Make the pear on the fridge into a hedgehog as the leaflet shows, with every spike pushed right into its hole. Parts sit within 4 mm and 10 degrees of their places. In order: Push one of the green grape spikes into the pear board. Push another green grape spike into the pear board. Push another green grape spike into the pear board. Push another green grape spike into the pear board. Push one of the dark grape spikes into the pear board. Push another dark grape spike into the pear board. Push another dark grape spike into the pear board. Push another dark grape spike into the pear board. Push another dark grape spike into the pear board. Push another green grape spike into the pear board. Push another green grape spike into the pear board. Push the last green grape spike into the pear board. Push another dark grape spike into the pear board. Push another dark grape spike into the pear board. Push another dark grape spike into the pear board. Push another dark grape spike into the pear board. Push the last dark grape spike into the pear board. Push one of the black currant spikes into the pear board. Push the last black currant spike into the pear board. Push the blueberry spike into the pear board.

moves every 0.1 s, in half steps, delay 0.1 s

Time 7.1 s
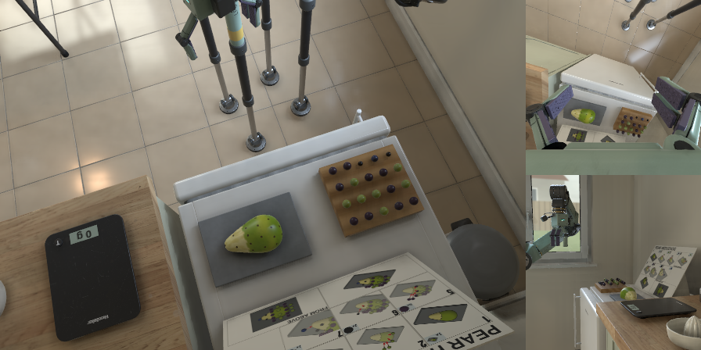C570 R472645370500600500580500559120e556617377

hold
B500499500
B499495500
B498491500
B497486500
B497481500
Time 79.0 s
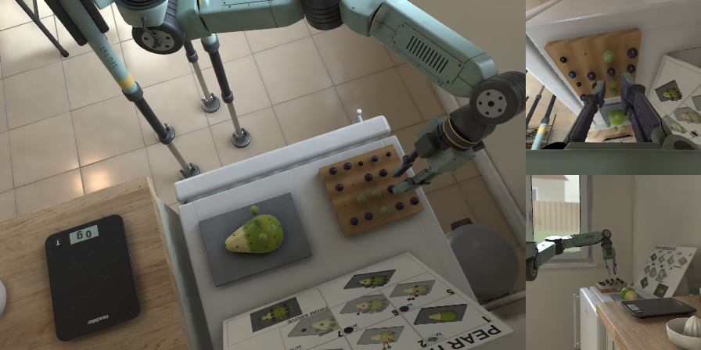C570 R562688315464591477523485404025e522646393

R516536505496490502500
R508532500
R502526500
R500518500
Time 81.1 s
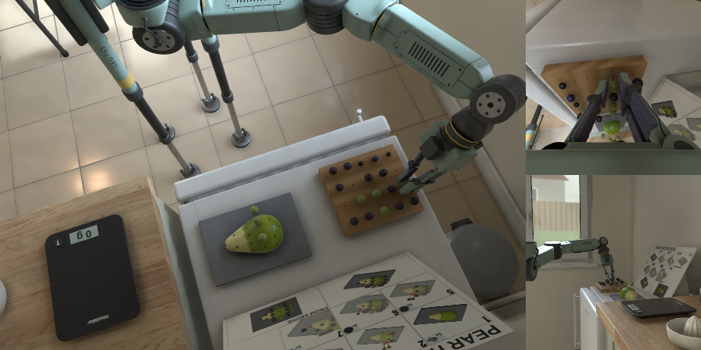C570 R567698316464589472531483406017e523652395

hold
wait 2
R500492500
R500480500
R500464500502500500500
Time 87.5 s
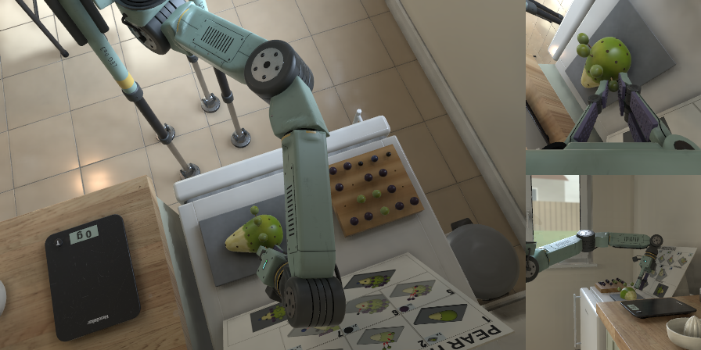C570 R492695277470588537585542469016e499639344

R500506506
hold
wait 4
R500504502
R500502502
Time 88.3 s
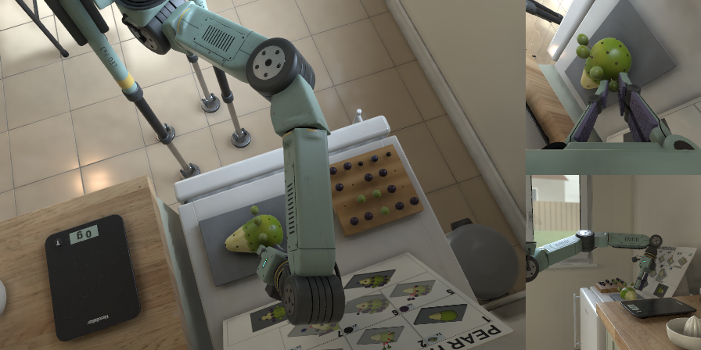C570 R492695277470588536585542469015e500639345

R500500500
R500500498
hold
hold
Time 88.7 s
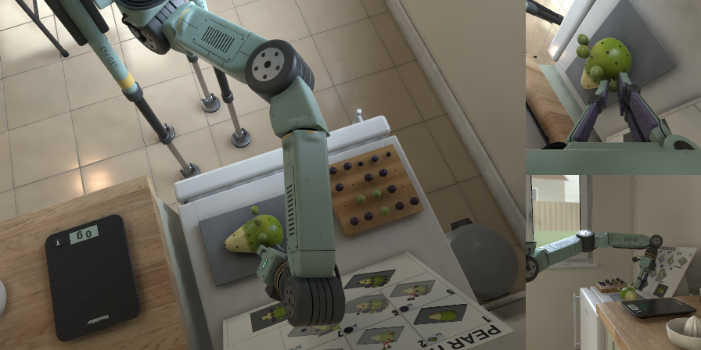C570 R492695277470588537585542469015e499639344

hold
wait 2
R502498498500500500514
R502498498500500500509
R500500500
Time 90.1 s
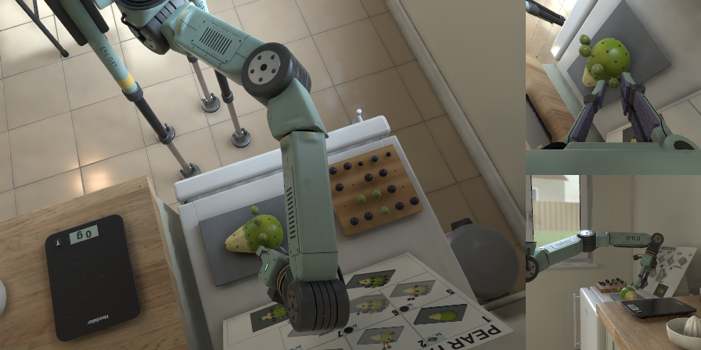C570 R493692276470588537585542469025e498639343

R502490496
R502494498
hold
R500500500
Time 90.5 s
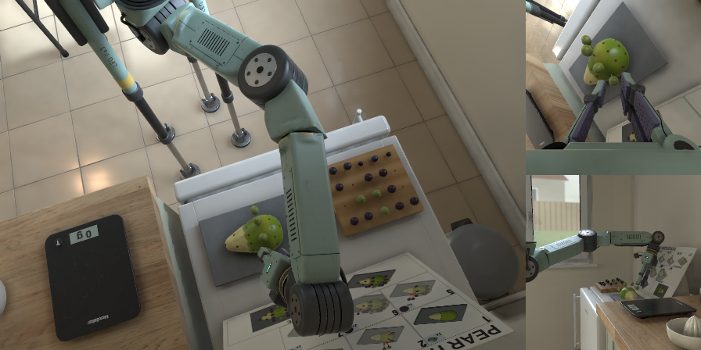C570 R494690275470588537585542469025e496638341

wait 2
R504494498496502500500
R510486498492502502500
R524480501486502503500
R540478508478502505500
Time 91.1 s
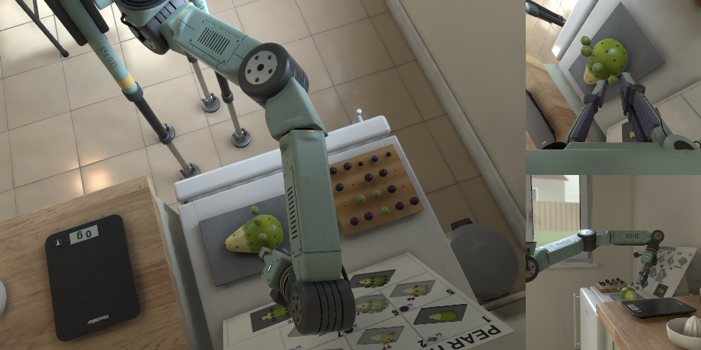C570 R494688275470589535585541467025e497637342

R555480517474504507500
R569482525470504507500
R575486530470504505500
R579490534470506505500
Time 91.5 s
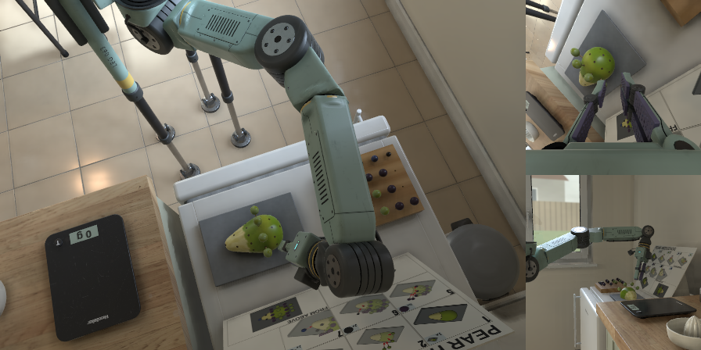C570 R506684278467593518582537457025e505634355

R580492536470506505500
R580496536472504503500e529500569
R584498538472504503500
R586500540472504501500
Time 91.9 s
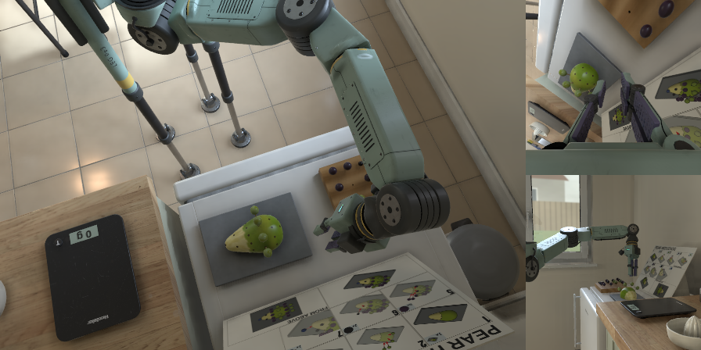C570 R523682286465594499579529446025e513634371

R584502542472504501500
R584506546472504501500
R582508542470504499500
R582512538470504497500
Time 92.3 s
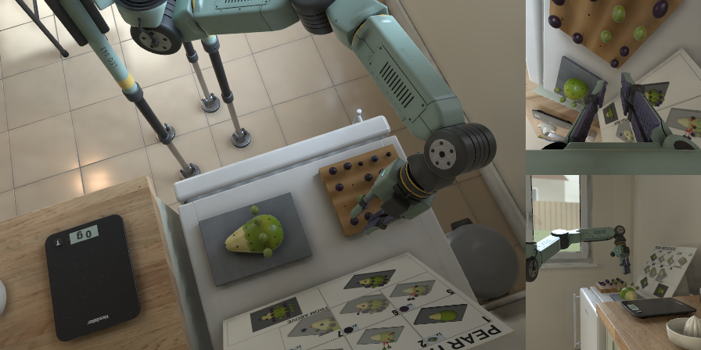C570 R541683295464591480577517439025e518638384

R581518534470504497500
R579522532470504497500
R571522531470504497500
R563524529470504495500
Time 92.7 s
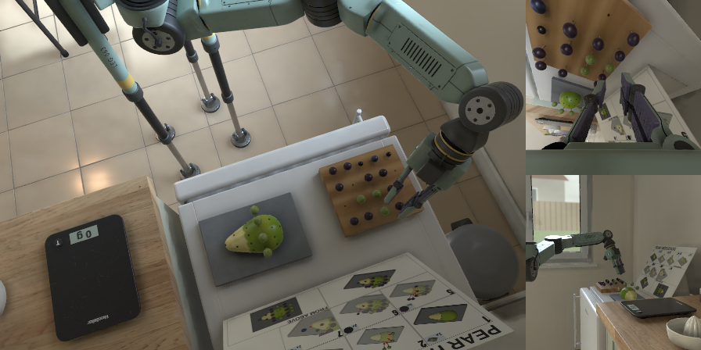C570 R559686303465585461575501434025e521646394

R547526520472502495500
R533530514474502495500
R516532507
R504530502496500500500
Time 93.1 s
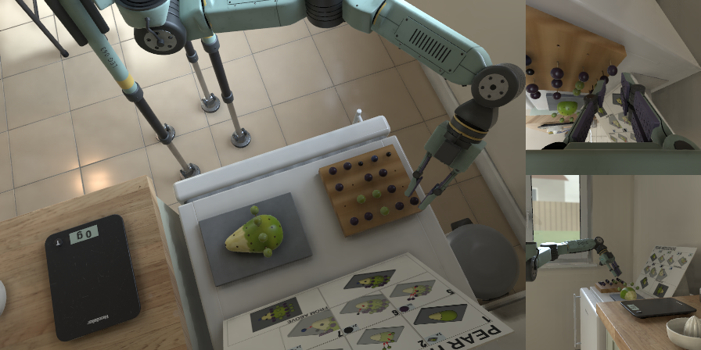C570 R570692308467576445573484434025e523655401

R498526498
R498520498
hold
R498502500
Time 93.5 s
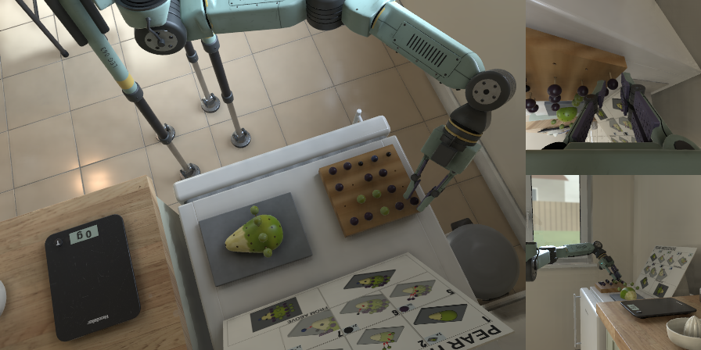C570 R570698308467575443573483434025e524658403

hold
hold
hold
R500500500500500500487
hold
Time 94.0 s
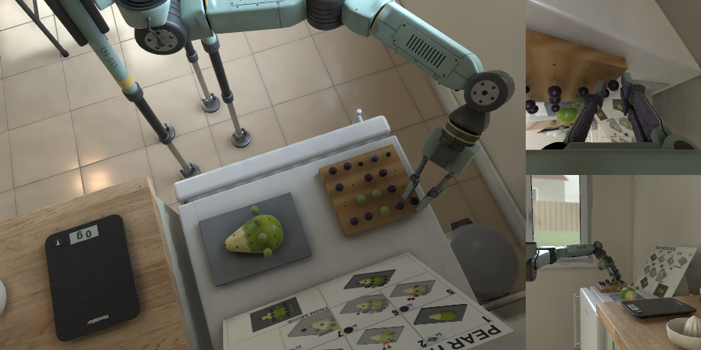C570 R570698308467576444573483434025e524658403

hold
hold
hold
hold
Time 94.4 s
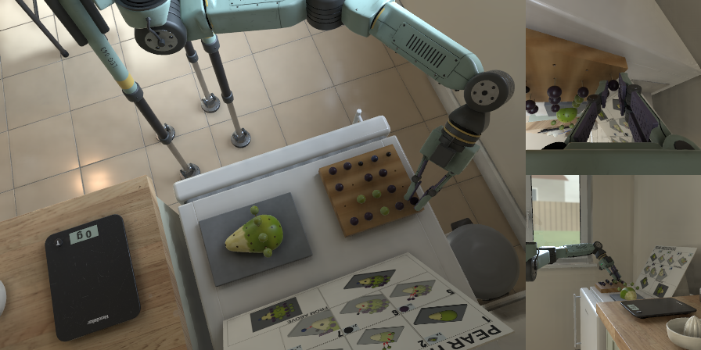C570 R570698307467575444573483434016e524658403

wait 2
R500492500
R500484500
R500470500
R496460498502500502500
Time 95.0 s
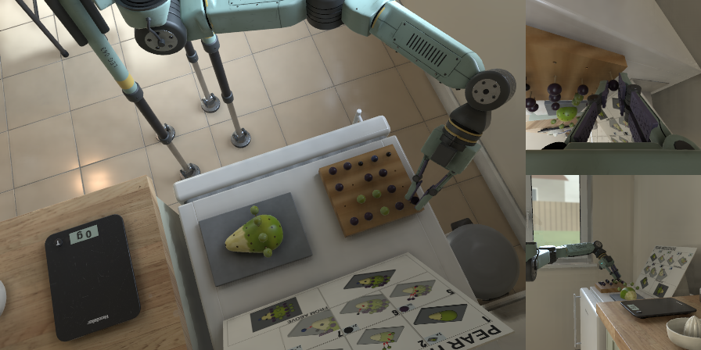C570 R570696307467576444573483434016e524657403

R484454491508498510500
R471458483515496521500
R455466472521494525500
R444478465523494525500
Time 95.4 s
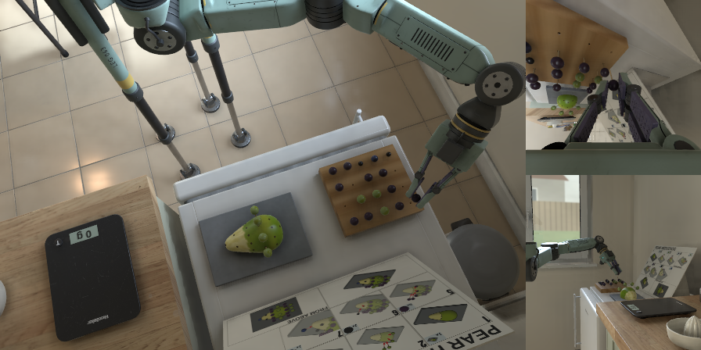C570 R567687306462576447575493435016e523653397

R434490465523496525500
R430500465523496525500
R426506460523496525500
R426506458523496523500
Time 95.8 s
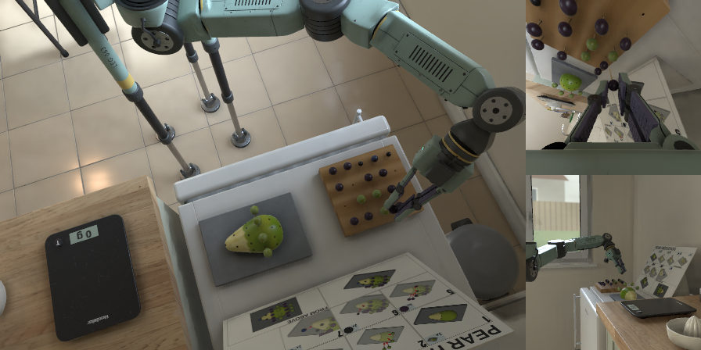C570 R553684298449575458577518439016e522650388

R424508458523496521500
R424510458525496519500
R426512458525496519500
R430514459525496519500
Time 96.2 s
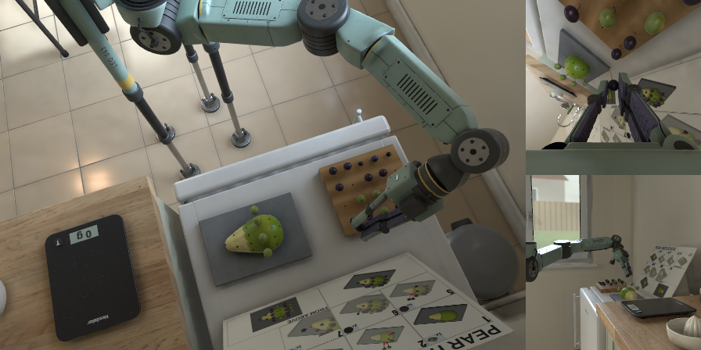C570 R537686289439573470574540447016e520650379

R428516459525496519500
R430518463525496517500
R431522467525496517500
R441522473525498515500
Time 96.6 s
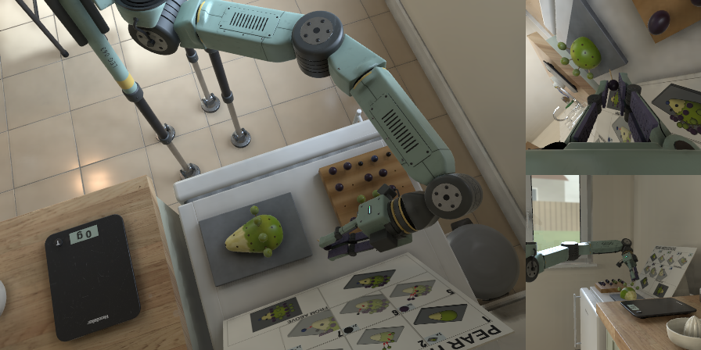C570 R521689280429568482569560458016e517653369

R447520479523498513500
R455516486522498511500
R464514496518498509500
R474512505514500507500
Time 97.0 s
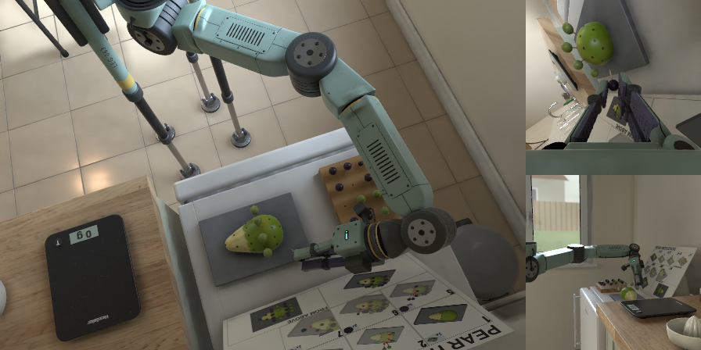C570 R509694276423563492563573472016e514656360

R484508509
R488506509
hold
hold
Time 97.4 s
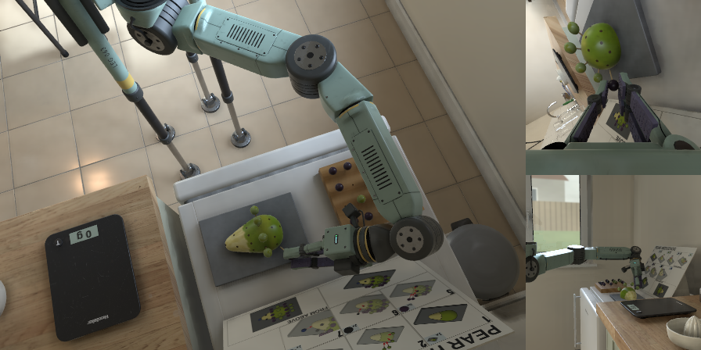C570 R505696277421561496560576476016e515657361

R500500500
hold
hold
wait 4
R498500502
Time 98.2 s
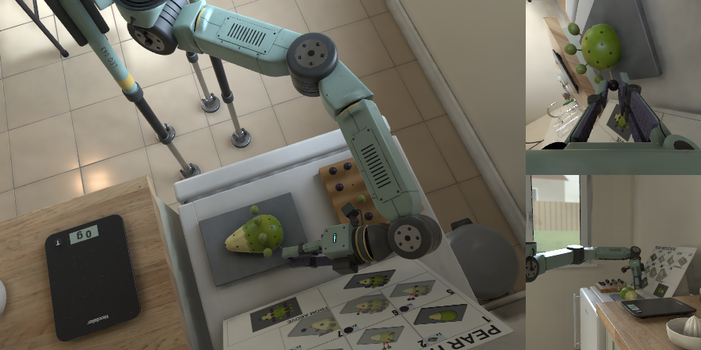C570 R505696277421561496560576476016e515657362

R498502504
R498502504
hold
R496500502
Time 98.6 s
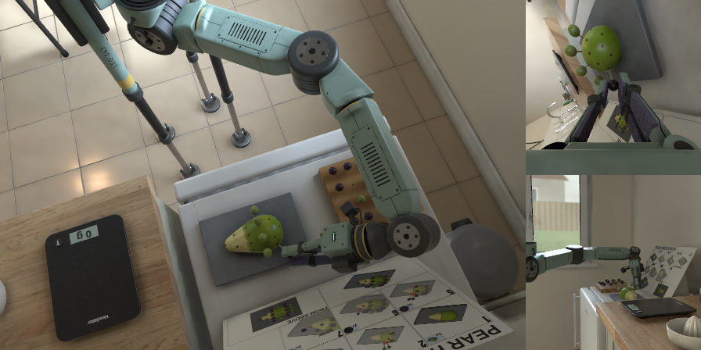C570 R504696278421561496561576476016e515657363

R496500502502500500500
R498502502502498502500
R498504504
R496504506
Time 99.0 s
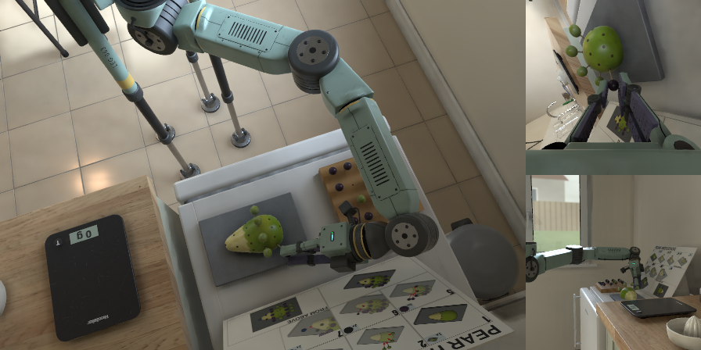C570 R504697278421561496560577477016e516657363

R494502506
R494502506502500502500
R494502506
R494502506
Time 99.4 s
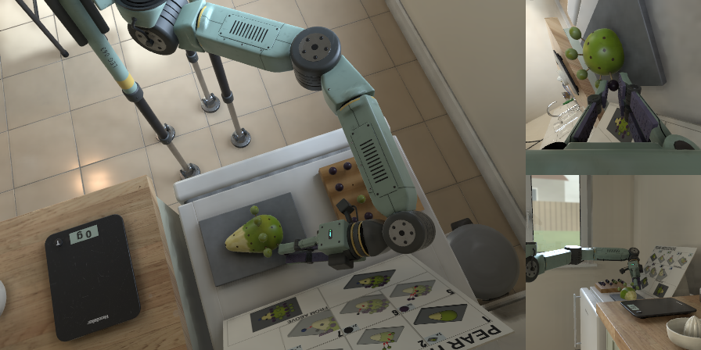C570 R503697279420560496560577478016e517658365

R494504508500500500500
R494504508
R494504508
R494504506
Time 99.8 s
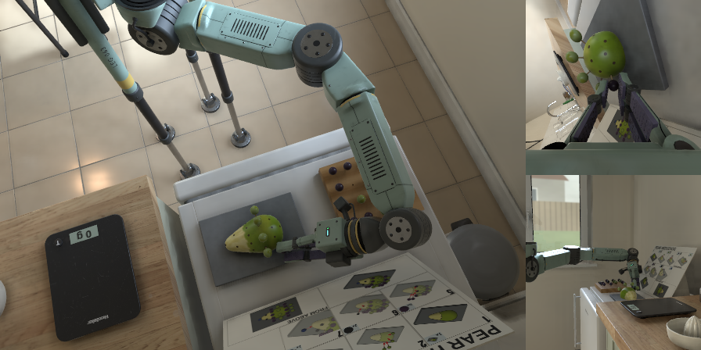C570 R501698281420560495560577478016e517658368

hold
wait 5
R498502502
R500500500
R500500498
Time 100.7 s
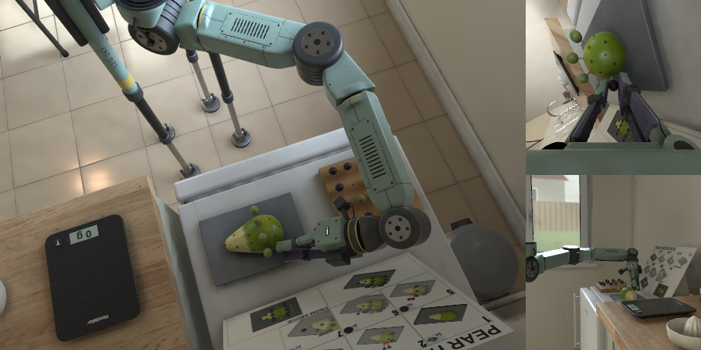C570 R501698281420560495560577478016e518658368

R502498498
hold
hold
hold
hold
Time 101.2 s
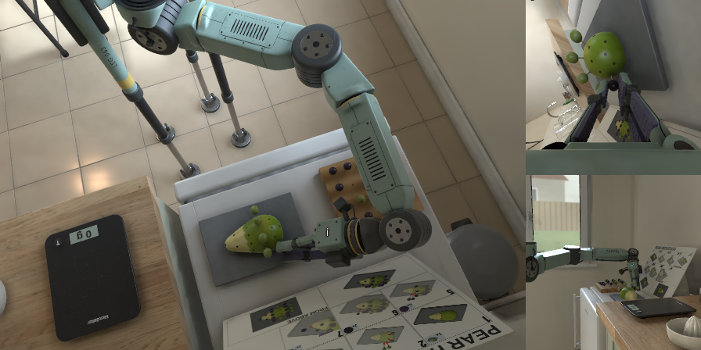C570 R502698280420560496560577478016e517658367

hold
hold
R500500498
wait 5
R500500500
hold
R498500500
hold
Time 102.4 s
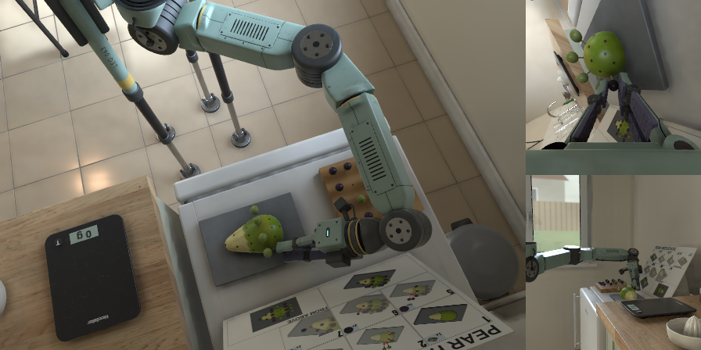C570 R502698280420560496560577478016e517658367

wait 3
R500500498
R502498496
R506496492
R508494492
R508494490
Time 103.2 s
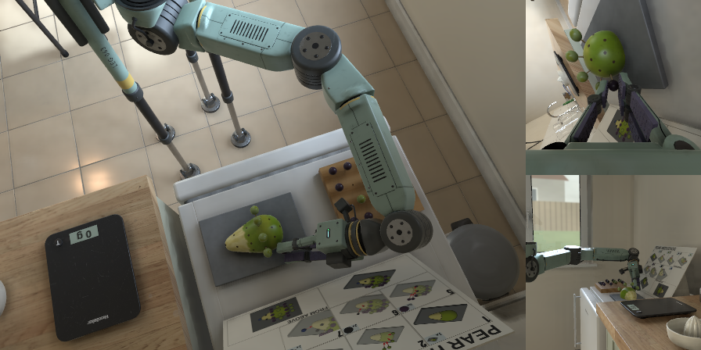C570 R502698280420560496559577478016e517658366

R508492490
R506494492
R504496496
hold
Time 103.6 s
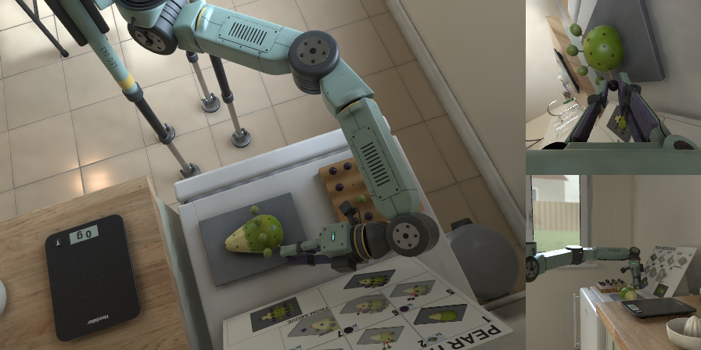C570 R504696278420560496560577478016e516658363

hold
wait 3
R500502500
R500502500500498500500
R500504500
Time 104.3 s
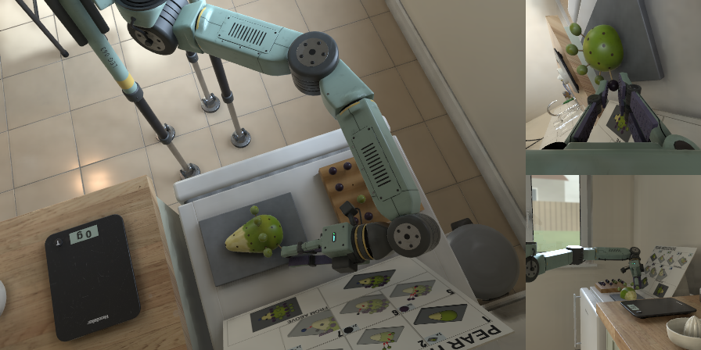C570 R504696278420560495560577478016e515658363

hold
R500502502
hold
hold
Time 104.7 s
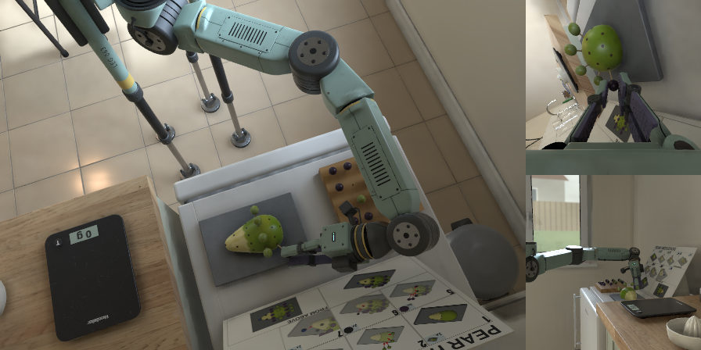C570 R504697278420560495560577478016e516658364

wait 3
R500500502
R498500504
R496500506
R496502506
R496504506
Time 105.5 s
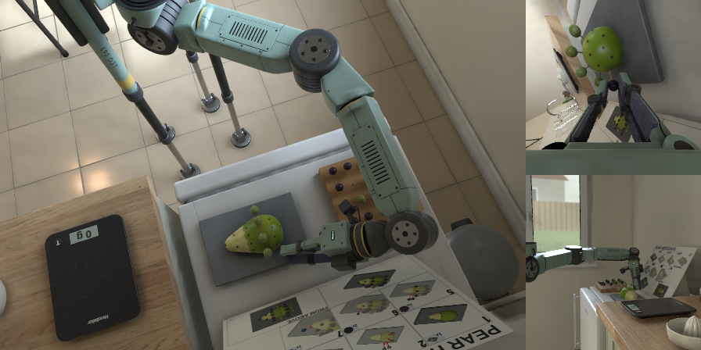C570 R503697279420560495560577478016e516658365

R494504506
R494504506500500500500
R494504506
R494504506
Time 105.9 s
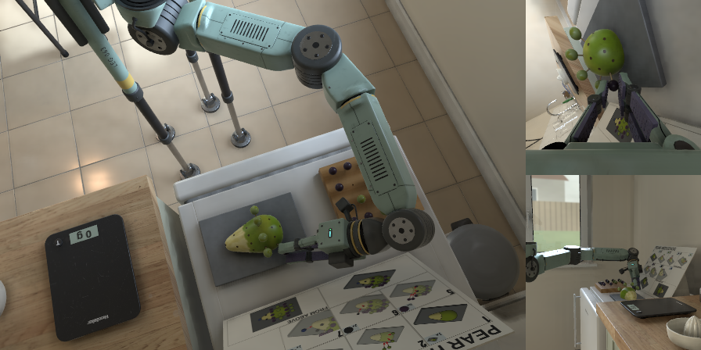C570 R502698280420560494560577478016e517658367

R492506508
R494504508
R496504506
R496502506
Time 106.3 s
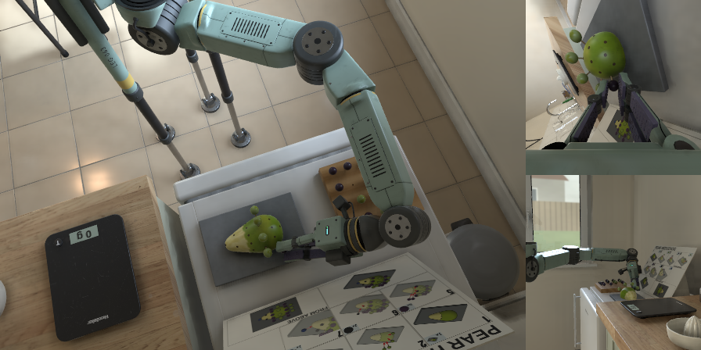C570 R501698281420560494560577478016e518658369

hold
hold
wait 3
R496502502
R498500502
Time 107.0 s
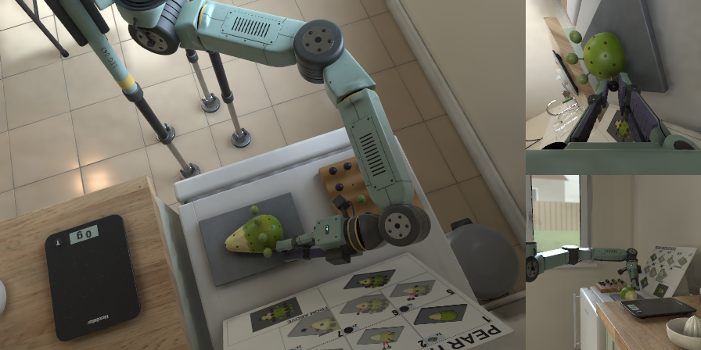C570 R501698281420560494560577478016e518658370

R498500500
hold
hold
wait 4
R498500500500500500514
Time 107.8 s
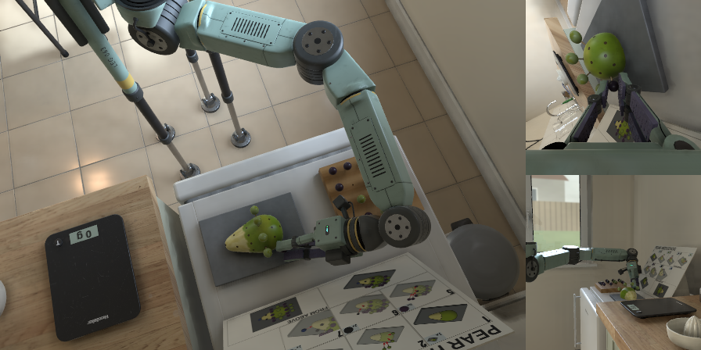C570 R501698281420560494560577478016e518658369

R498500500500500500509
hold
hold
hold
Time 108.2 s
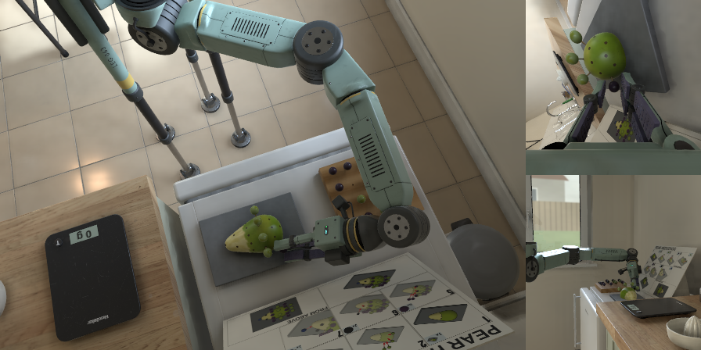C570 R501698281420560494560577478025e518658369

hold
R502498500
R504496498
R506494498
R508494500
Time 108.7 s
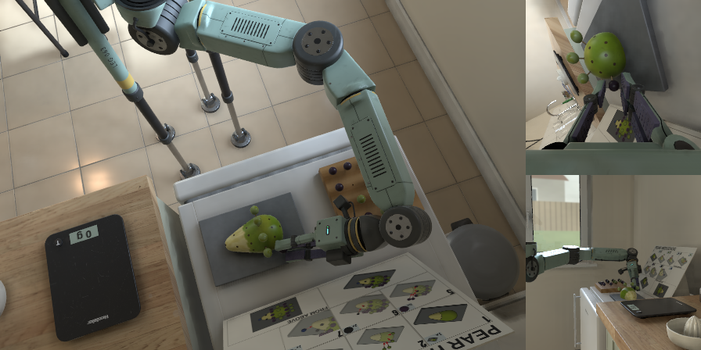C570 R502698281420560494560577479025e518658369

R512492501
R516490501
R514490503
R510494500
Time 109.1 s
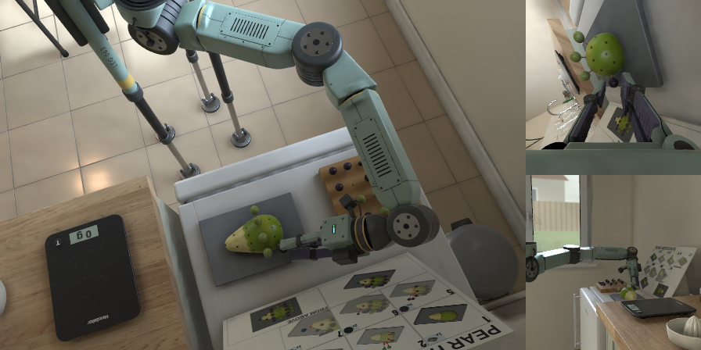C570 R505696281420560494560577478025e517657368

R506496500
hold
hold
R508496500498502500500
R514490503494504498500
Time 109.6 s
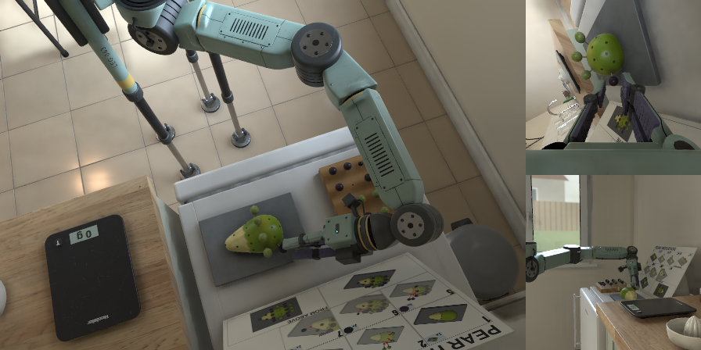C570 R506695281420560494560577478025e517657367

R524486509488506491500
R535482518483508487500
R547480530479512485500
R552478540479514483500
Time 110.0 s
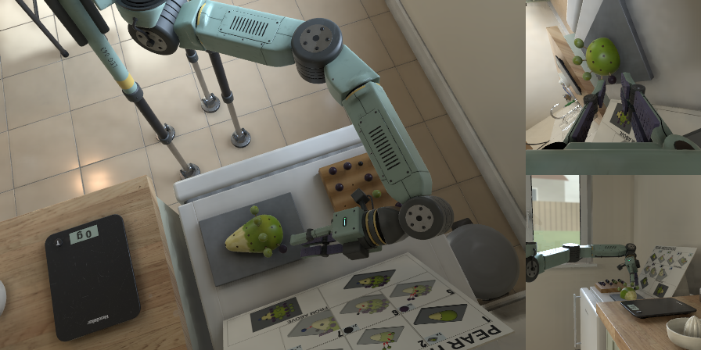C570 R511692283423564493563572470025e517654369

R558480545477516481500
R560484547477516481500
R560488549479518481500
R562490553479518481500
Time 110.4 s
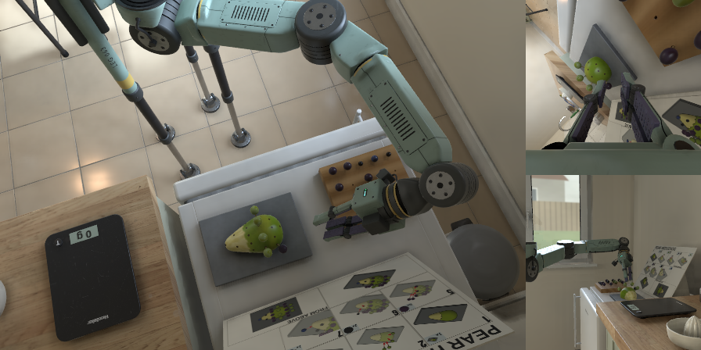C570 R523688292432572489567556451025e520650377

R562492553479518481500
R560496553481518481500
R555500555481520479500
R552504552483520479500
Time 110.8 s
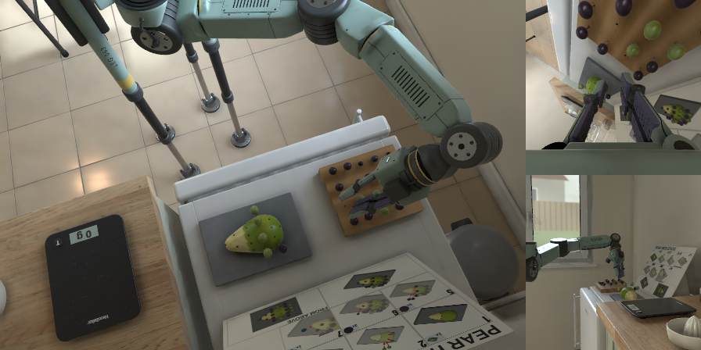C570 R536686304441579486566537435025e521648387

R552508550483520479500
R554510549483520479500
R552512544485520479500
R546514538485520479500
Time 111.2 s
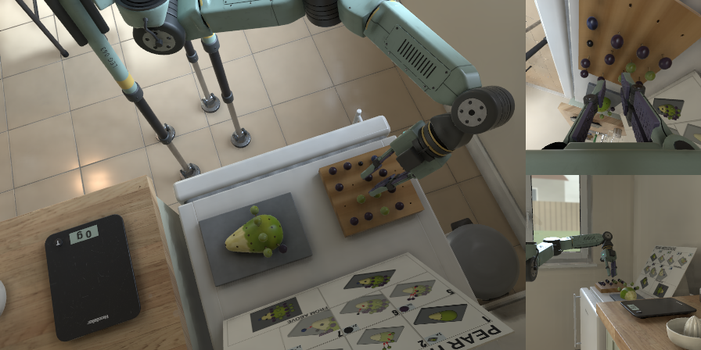C570 R548688315452586483559517421025e522647397

R537524530487520479500
R523532521489518483500
R510534508494510490500
R502530502
